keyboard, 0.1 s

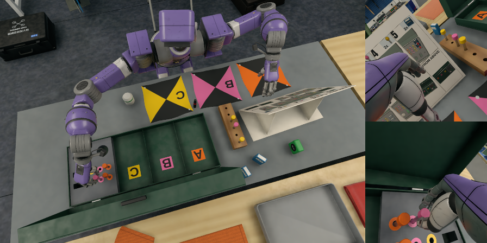R -415 920 104, 4 100 -1, -33 1 -94, 14, tips 16 30 125, 24 59 126, 6 59 125, -10 43 56. L 383 871 553, 0 100 0, -9 0 100, 96, tips 15 12 123, 21 -106 124, 4 -106 125, -13 -107 122. Base. Camera 1022, -2 93 38, 100 2 0

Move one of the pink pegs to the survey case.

R> f4 x14 thumb -1 0 -1
